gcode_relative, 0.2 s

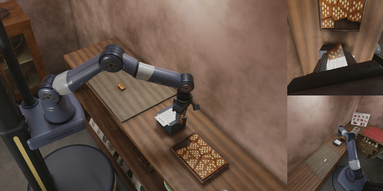R 577 -351 130, -1 0 -100, -92 -40 1, 50. Base. Camera -22 -1029 1130, 36 63 -69, 87 -49 0

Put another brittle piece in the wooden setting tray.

G91 G1 X-4.4 Y-35.9 Z-7.7 A0.2 B-0.4 C-7.1 S44.9
